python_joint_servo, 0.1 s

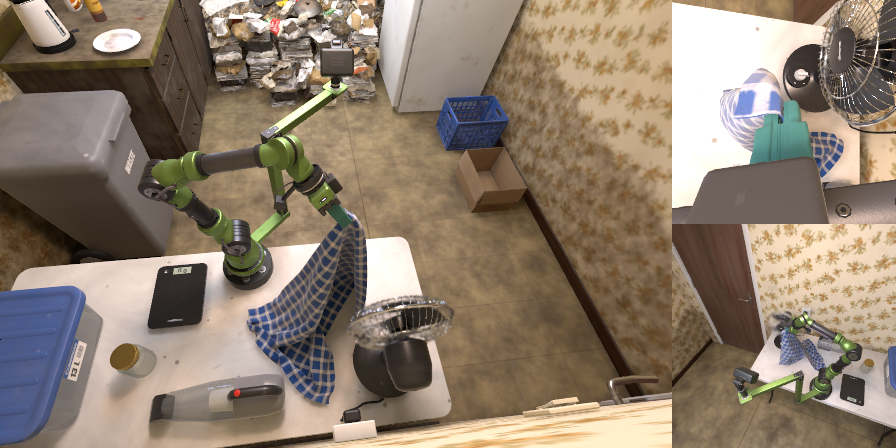R joints -51 -24 -13 99 -40 83 -48, 298 135 1182, 56 20 -80, 76 -52 40, 2. Camera 534 -223 1819, -32 44 -84, 78 62 3
arm.servo_j([-0.882, -0.422, -0.232, 1.721, -0.699, 1.443, -0.836])
arm.gripper.move(0.002)

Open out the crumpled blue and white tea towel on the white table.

arm.servo_j([-0.885, -0.420, -0.228, 1.702, -0.698, 1.439, -0.841])
arm.gripper.move(0.000)
